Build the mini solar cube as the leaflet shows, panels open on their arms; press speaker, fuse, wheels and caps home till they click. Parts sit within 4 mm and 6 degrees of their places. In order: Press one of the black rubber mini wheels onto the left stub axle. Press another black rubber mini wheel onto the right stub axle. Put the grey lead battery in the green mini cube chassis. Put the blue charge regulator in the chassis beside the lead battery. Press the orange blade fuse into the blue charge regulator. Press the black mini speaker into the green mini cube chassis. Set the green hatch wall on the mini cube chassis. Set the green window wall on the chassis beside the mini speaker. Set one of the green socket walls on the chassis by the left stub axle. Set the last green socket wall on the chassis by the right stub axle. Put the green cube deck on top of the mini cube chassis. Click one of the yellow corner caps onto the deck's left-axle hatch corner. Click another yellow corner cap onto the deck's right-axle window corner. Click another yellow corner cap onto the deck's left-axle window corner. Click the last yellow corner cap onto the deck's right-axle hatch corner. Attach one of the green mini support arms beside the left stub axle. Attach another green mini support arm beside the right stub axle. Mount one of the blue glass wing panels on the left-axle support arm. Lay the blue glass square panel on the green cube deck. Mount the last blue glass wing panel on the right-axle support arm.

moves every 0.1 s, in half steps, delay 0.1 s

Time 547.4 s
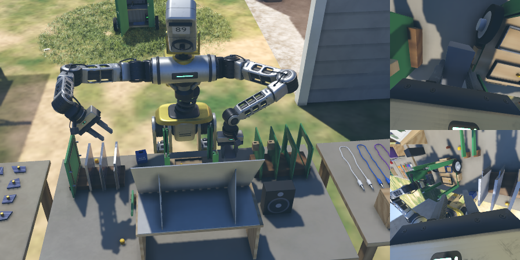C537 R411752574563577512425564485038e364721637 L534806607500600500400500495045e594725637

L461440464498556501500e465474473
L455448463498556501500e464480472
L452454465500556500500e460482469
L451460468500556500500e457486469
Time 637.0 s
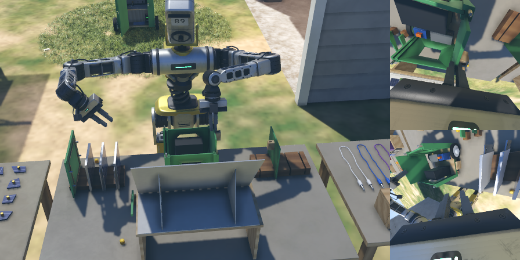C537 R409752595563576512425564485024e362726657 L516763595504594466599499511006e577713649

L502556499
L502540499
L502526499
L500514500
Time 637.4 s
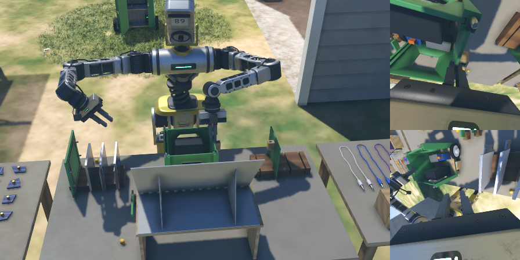C537 R409751595563576512425564485024e362726657 L516776595504594466599500511006e578719647

L500506500
hold
hold
L500502500500500500515
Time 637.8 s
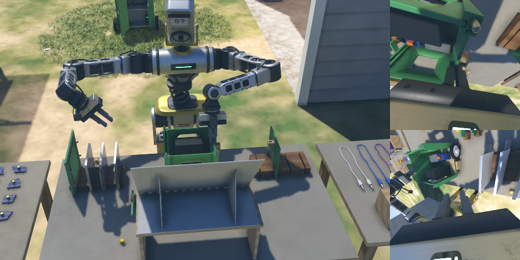C537 R409751595563576512425564485024e362726657 L516777595504594466599499511006e578720647

L500502500500500500513
hold
hold
L500488500
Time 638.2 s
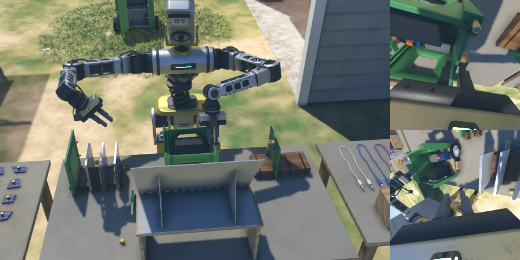C537 R409752595563576512425564485024e362726657 L516778595504594466599500511021e578720647

L498468501
L505450504
L516442509
L535452515
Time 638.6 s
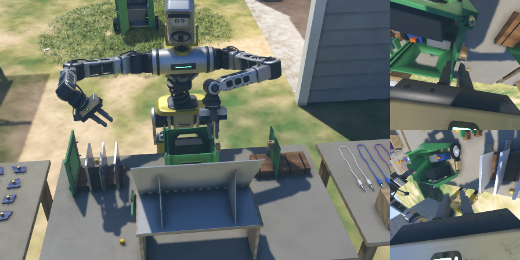C537 R409752595563576512425564485024e362726657 L516771595504594466599499511019e578717648

L553468522e541486539
L577484527
L598498530
L610508529500500500512
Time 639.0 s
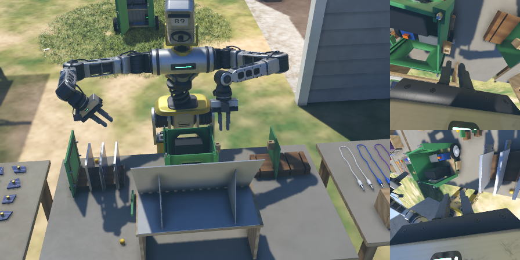C537 R409752595563576512425565485024e362726657 L530764601504594466599500510019e587715656

L612518530
L614526532
L614532532501500497500
L611534531
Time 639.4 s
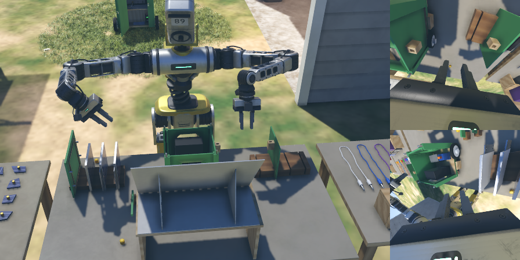C537 R409751595563576512425564485024e362726657 L555768607504594466599500510031e602722675

L606532527
L596530524
L584526520
L565520517
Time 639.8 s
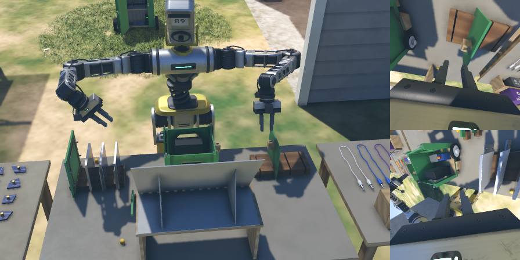C537 R409751595563576512425564485024e362726657 L577775613504594466599499510031e609730693

L545514513
L527508508
L513504505
hold
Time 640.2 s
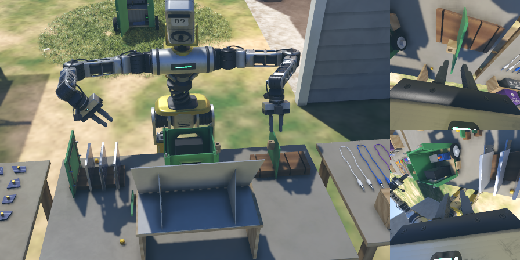C537 R409751595563576512425564485024e362726657 L586778616505594466599499510031e611733701

L501500502
hold
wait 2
L499518498501500497500
L498534497
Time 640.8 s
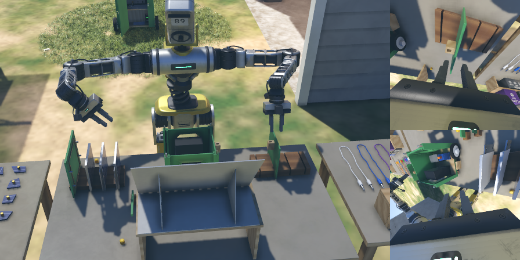C537 R409751595563576512425564485024e362726657 L586778616505594466599498510031e611733702

L499542496
L501540497502500499500
L502532499
L501522497
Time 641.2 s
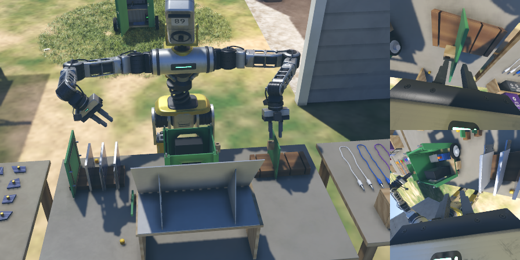C537 R409751595563577512425564485024e362726657 L586787615506594467599497510031e611734701

L502512499
L500504500
hold
L498500501500500500470
hold
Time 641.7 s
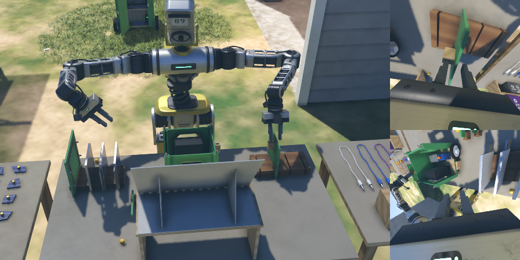C537 R409751595563576512425564485024e362726657 L586789615506594467599497510031e611734700

L500500500
hold
hold
hold
L500478500
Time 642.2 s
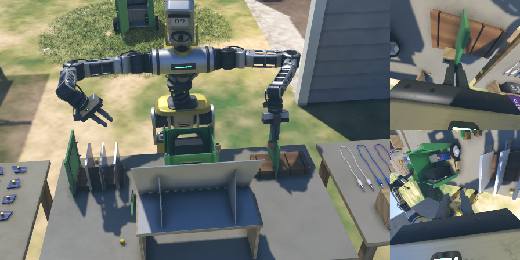C537 R409751595563576512425564485024e362726657 L586789615506594467599497510006e611734700

L500452500
L494428499e498484497
L485414496e497478485
L467402491e495470472
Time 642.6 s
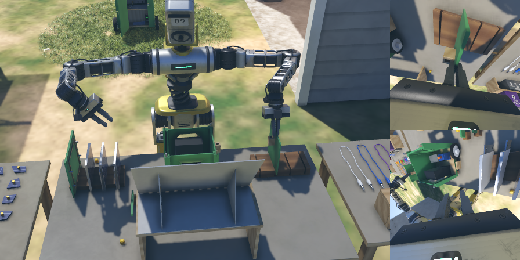C537 R409751595563577512425564485024e362726657 L586780615506594467599497510006e610733700

L450396488498500501500e491464458
L438392487e484458445
L431396487e478450440
L421404484e472442437
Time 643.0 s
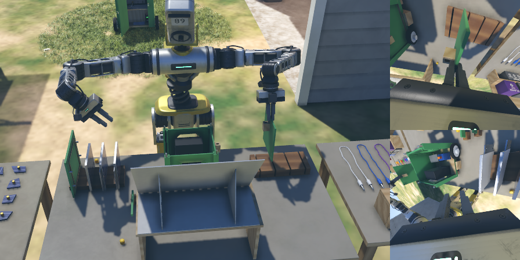C537 R409751595563577512425564485024e362726657 L576758613506594466599497510006e608725691

L414414481
L407424481
L400430481499500503500
L392438480e437440436
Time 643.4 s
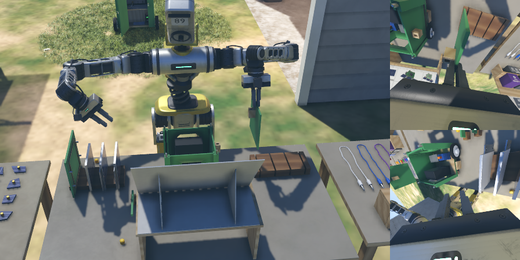C537 R409751595563577512425564485024e362726657 L560741610506594466599497510006e601713677

L388444477e427440439
L389450476e422446442
L390454473e417452445
L388460475e410458450
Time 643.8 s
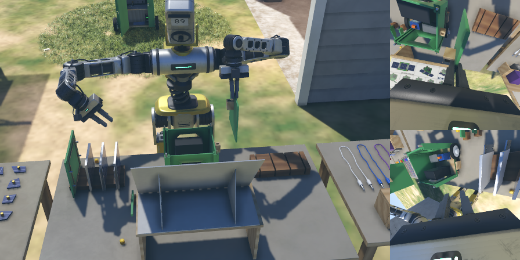C537 R409752595563577512425564485024e362726657 L534726605505594467599498511006e585700663

L382466476e402464456
L379474476498500501500e396470462
L378482477e393476467
L379494476e390486471
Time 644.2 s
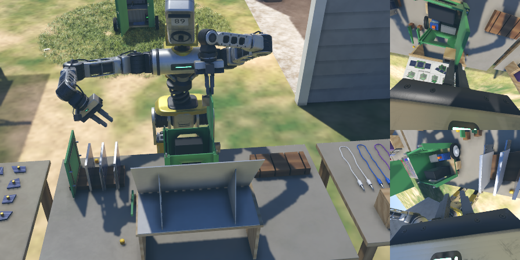C537 R409752595563577512425564485024e362726657 L508719599505594467599499511006e564692653

L379506476e387496476
L383518474499500503500
L389526476
L413536479
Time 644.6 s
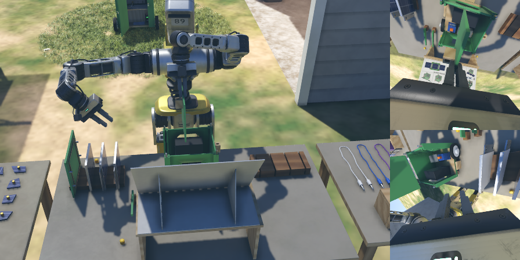C537 R409752595563577512425564485024e362726657 L485719595505594467599499511006e539691647

L438542484
L468538488
L487530495
L496518498
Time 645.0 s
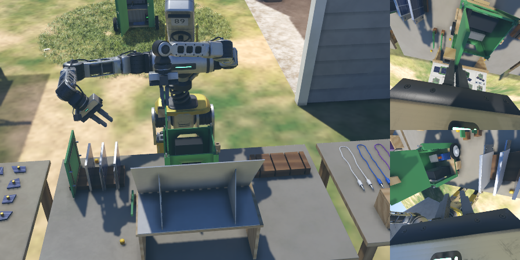C537 R409752595563577512425564485024e362726657 L468728590504594466599500511006e525695645

L497508499
hold
L500502500
hold
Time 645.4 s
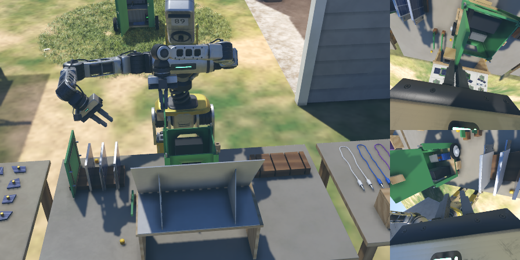C537 R409751595563576512425564485024e362726657 L467730590504594466599500511006e525696644

hold
hold
L499498506496500501500
L500498510493502500500
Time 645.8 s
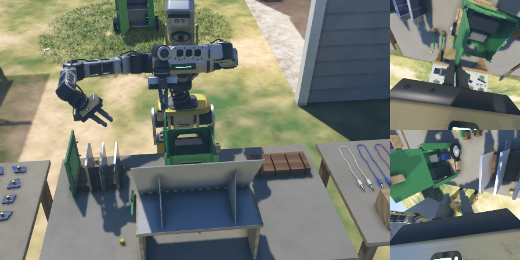C537 R409752595563576512425564485024e362726657 L467731590504594466599500511006e525696644

L500502507494502499500
L501508502
L500510500
L499508503
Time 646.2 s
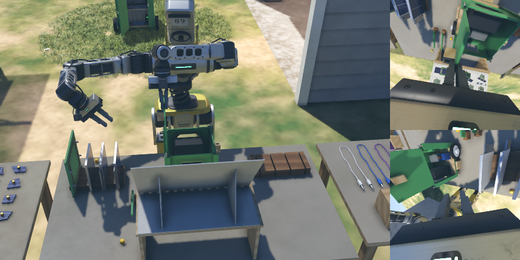C537 R409752595563576512425564485024e362726657 L467732591504593463600500510006e527696644

L501506502502500499500
L501506497503500501500
L500508493504500499500
L502508492504500499500
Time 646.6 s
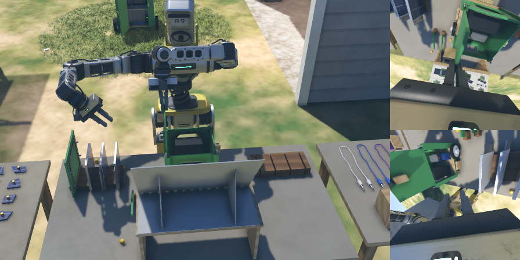C537 R409751595563576512425564485024e362726657 L467733591504593464600500510006e528696644

L501506494503500501500
hold
hold
hold
L499522498
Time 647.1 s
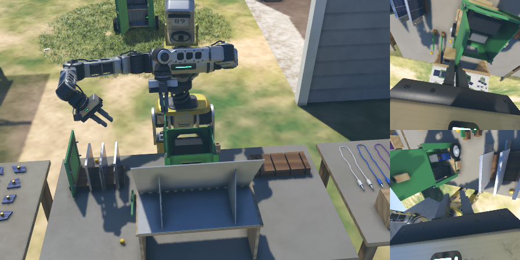C537 R409751595563576512425564485024e362726657 L467734590503594466599500510006e527698643

L499546498
L499562498
L499568498
L499574498
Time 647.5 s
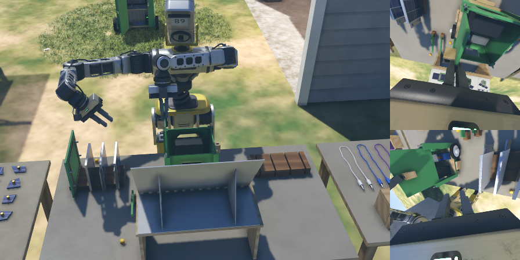C537 R409751595563576512425564485024e362726657 L467743590504594466599500510006e528701641

L501576497
L501574497
L501572497
L503572498
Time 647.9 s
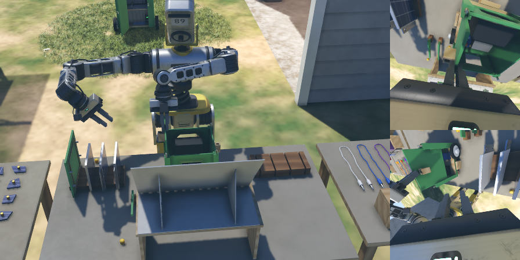C537 R409751595563577512425564485024e362726657 L467759590504594466599500510006e531707638

L504570499
L503556498
L502540499e495512496
L502526499
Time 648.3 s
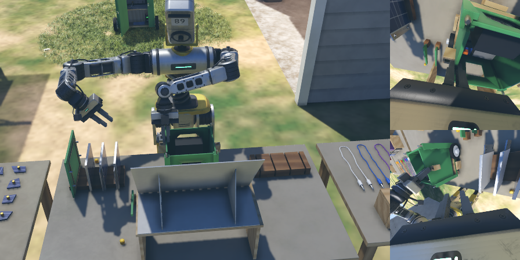C537 R409751595563576512425564485024e362726657 L467773590503594466599500510006e532713635

L502516499
L500508500
hold
hold
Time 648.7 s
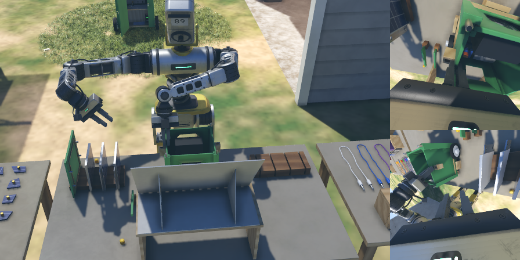C537 R409751595563576512425564485024e362726657 L467777590503594466599500510006e531714635

L502504499502500499514
L502504499502500499513
hold
hold
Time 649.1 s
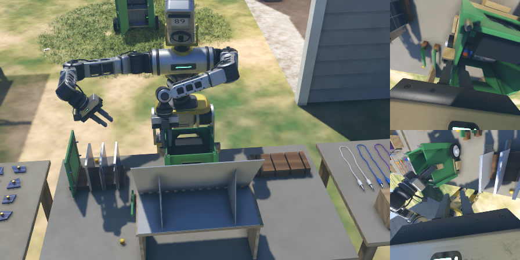C537 R409752595563576512425564485024e362726657 L467778590504594466599500510019e531715635

L498494501
L498476501
L501454502498500501500
L509440503498496504500
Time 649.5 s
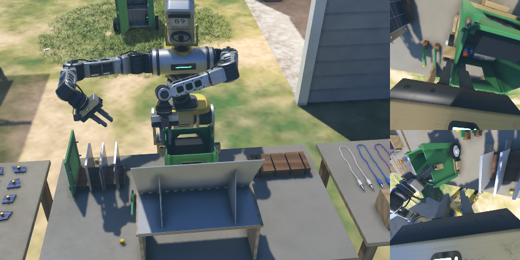C537 R409752595563576512425564485024e362726657 L467774590504594466599500510019e531714635

L522436507498490508500
L541440511497482517500
L562444513494474523500
L575446514493468529500
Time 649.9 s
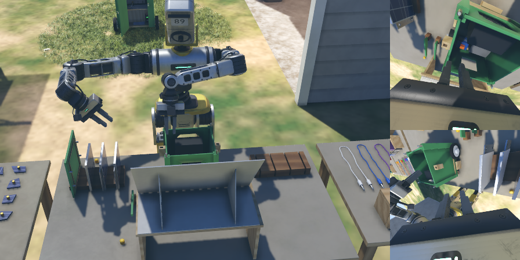C537 R409752595563576512425565485024e362726657 L473761592499593464598509520019e539707638

L583450516494466531500
L587456518497466531500
L587460521498468533500
L587462521498468533500e604502557
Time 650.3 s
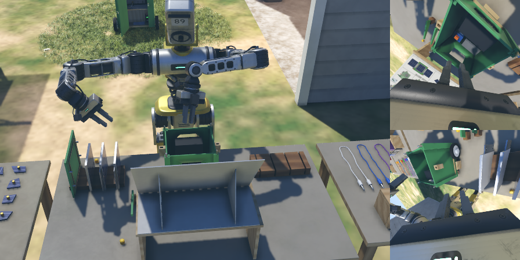C537 R409751595563576512425565485024e362726657 L492750596487590458585532542019e563704645

L588462520501468533500
L588464520501468533500
L588466520502470535500
L588468520504470534500
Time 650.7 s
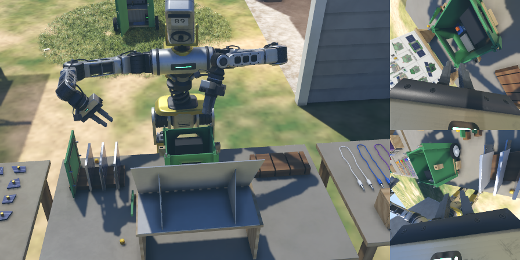C537 R409751595563576512425564485024e362726657 L511742600475585453561552560019e585706658

L588470522505470535500
L586472523506472537500
L588476522508472536500
L590480521509474535500e543538584
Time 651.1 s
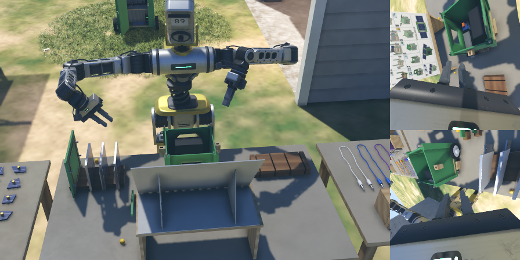C537 R409751595563576512425564485024e362726657 L530736605463578449530562572019e601715676

L591482520510474537500
L590484521509476535500
L584490520510478532500
L571492515509482528500
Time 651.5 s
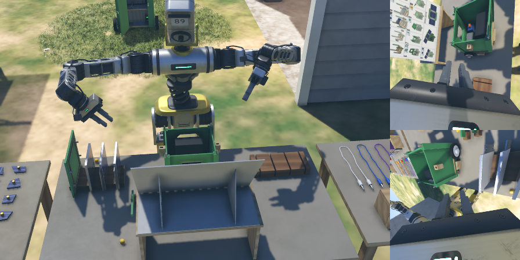C537 R409751595563576512425564485024e362726657 L550732610453570446499561579019e609724693

L556496510509486523500
L541498506507490517500
L528498505503494512500
hold
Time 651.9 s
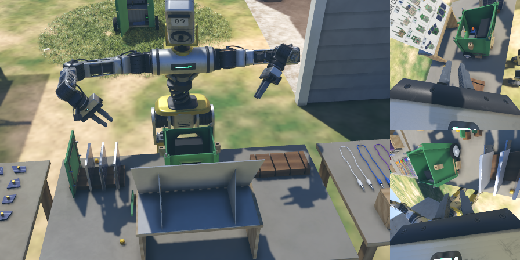C537 R409751595563576512425564485024e362726657 L561731612447565445482555582019e610729702

L503500501
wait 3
B501500499
B506500490
B515500473
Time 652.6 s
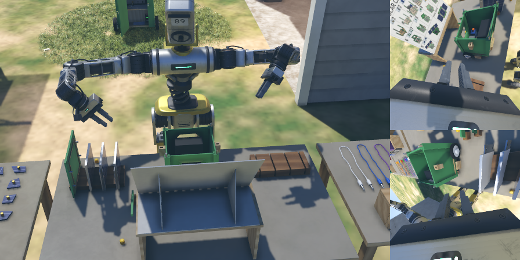C537 R409751595563577512425564485024e362726657 L562731612447564445481555582019e610730703

R498502497 B525499455
B532498443
R496502498 L497500495 B534498439
B532498443
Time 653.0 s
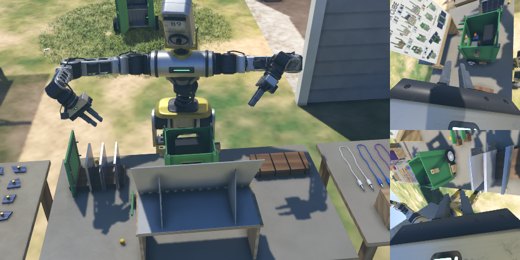C537 R396751595564577505424564494024e356726662 L550731594440564451491555583019e609730678

B526499453
B517500469
L502500503
R504498502 L506500505500498500500
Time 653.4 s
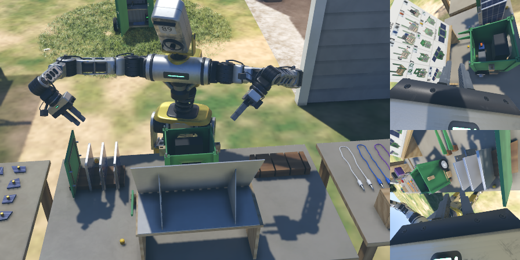C537 R380752596564576495424565505024e351726669 L532731573434564461503554584019e603730648

R504498502
hold
L498500497
hold
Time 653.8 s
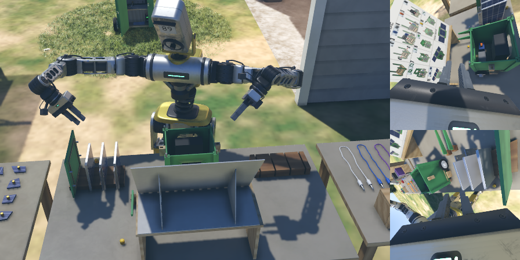C537 R380751596564576495424564505024e351726669 L533731574435564460502554584019e603730649

hold
hold
R499498498500500500506
R497486492493502500500
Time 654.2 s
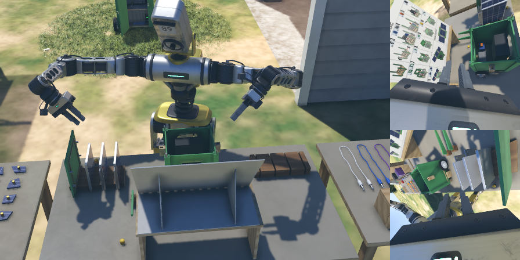C537 R380751596564576495424564505024e351726669 L532731573435564460502554584019e603730648

R495472486483502500500
R492456481476504500500
R490446475468506500500
R487434467460508501500
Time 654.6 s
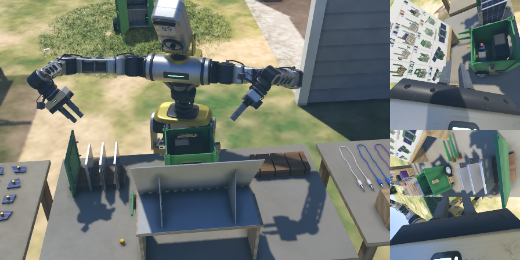C537 R379744593564575483424565498030e351726670 L532731573435564460502554584019e603730648

R485430464455510504500
R485436464448512506500
R485446467447512507500
R484462470446514510500
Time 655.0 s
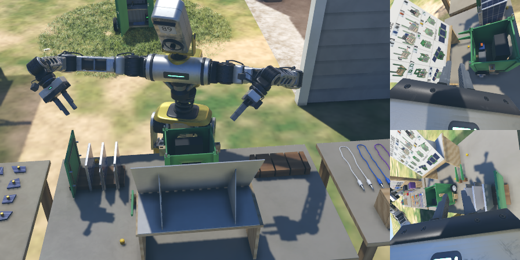C537 R376732586560567457422560484030e350726675 L533731573435564460502554584019e603730648

R486478473446516513500
R485502479447516514500
R486522483448518516500
R485542486452520518500
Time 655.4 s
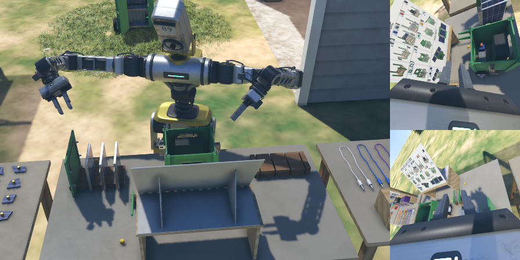C537 R373728580546546424413540471030e348730685 L533731573435564460502554584019e603730648

R486554490455520519500
R486566493456520518500
R484574494459522518500
R483578492464520518500
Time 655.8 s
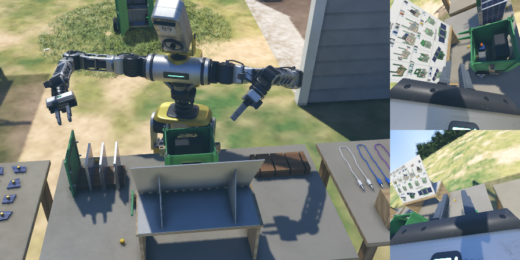C537 R370741578528523407405518475030e349736699 L532731573435564460502554584019e603730648

R486576490469518514500
R487566492476516511500
R492554496482512510500
R493540497487510506500
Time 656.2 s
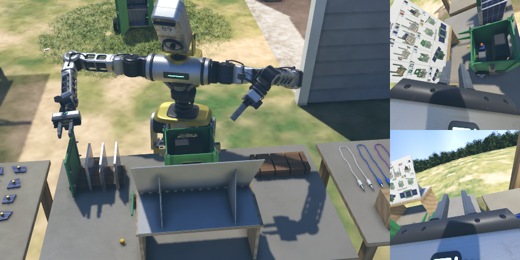C537 R367756576515505401401503486030e349737701 L532731573435564460502554584019e603730648

R494528499491506504500
hold
R497504499498502501500
hold
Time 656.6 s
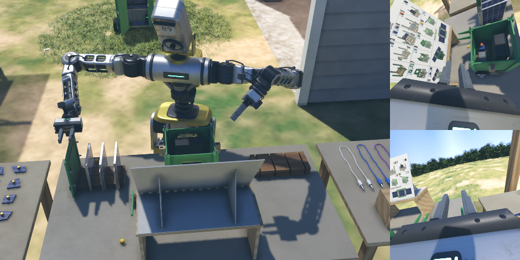C537 R366761576511500401401500489030e349738698 L532731573435564460502554584019e603730648

R502500499
hold
hold
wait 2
R498500501
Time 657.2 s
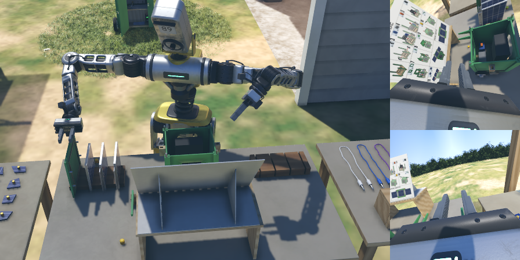C537 R366761576510500401401500490030e348738698 L532731573435564460502554584019e603730648

hold
R498498501
hold
hold
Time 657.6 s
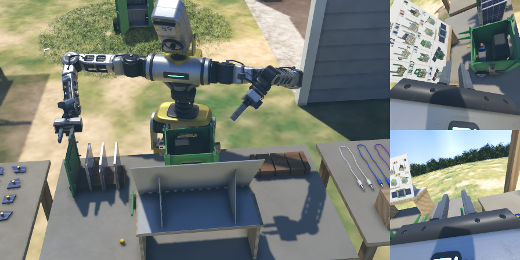C537 R366761576510500401401500490030e349738698 L532731573435564460502554584019e603730648

hold
R515510519
R530520540
R544528562
R555534577e513500551
